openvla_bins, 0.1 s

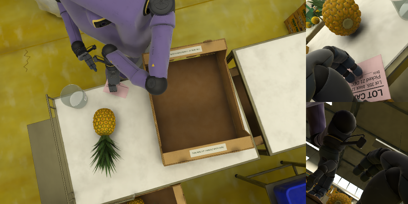R -312 -181 1263, 53 85 -3, 7 -7 -100, 58, tips 17 4 105, 26 77 107, 7 77 107. L -207 -99 1253, -1 20 98, -11 -97 20, 44, tips 17 -11 106, 26 -70 106, 7 -70 106. Camera 1228, 0 -18 -98

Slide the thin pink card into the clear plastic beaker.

128 128 128 128 128 128 179 128 128 128 128 128 128 128 128 128 128 128 128 128 128 128 126 128 128 128 128 128 128 128 128 128
